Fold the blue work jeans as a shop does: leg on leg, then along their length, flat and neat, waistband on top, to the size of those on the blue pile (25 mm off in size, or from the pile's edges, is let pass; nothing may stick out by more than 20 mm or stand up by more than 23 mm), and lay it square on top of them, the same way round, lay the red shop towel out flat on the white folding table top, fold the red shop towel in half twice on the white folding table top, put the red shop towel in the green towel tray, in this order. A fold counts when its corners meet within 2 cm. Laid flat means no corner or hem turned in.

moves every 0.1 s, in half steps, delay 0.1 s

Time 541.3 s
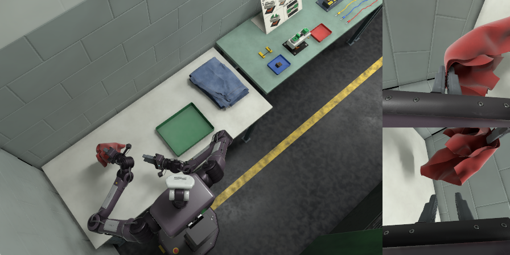C568 R426987394407518532494406534032e549946408 L375953396429550550541587471004e380942289

R462484510475520515500 L502498511500494500500
R463484511475520515500 L504498512500494500500
R466486511474520514500e454526486 L502496511501494498500
R468486512474520514500 L502496511500494500500
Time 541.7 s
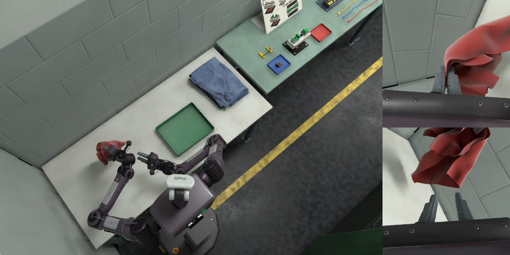C568 R418984397411515543511415551032e541954405 L375953399427550546542587473004e379940294

R466484511475520515500 L502496511500496500500
R466486511475520515500 L503494514502496501500
R466486511475520515500 L504498512502494501500
R463484511474520514500 L502498511500494500500
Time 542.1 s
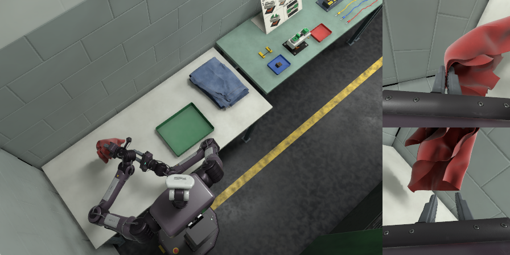C568 R409980400418515555531431565032e529961398 L375952403425550543543587476004e380938300

R465486512474520514500 L502496511500494500500
R468488512475520515500 L503496509500494500500
R466490511475520515500 L505496511500496500500
R468490512477520513500 L505496511500496500500
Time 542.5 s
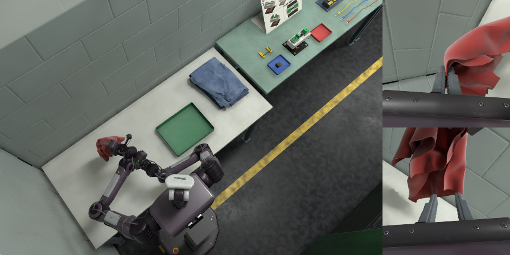C568 R400978403425518564548449571032e518965391 L375952406423550539545587477004e381937305

R481492507486512507500 L505496506
hold
hold
hold
